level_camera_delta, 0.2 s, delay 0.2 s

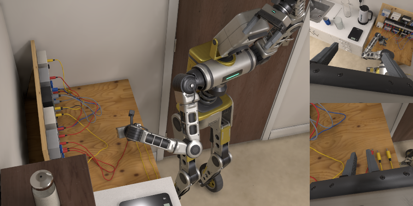R -74 1542 1330, -24 67 70, 95 0 31, 24. L 412 911 1242, -61 67 -43, -48 12 87, 110. Base. Camera 1646, 3 71 70, 100 -5 0

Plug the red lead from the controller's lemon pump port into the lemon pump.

R516547517496541499500 L500500500 B500500500
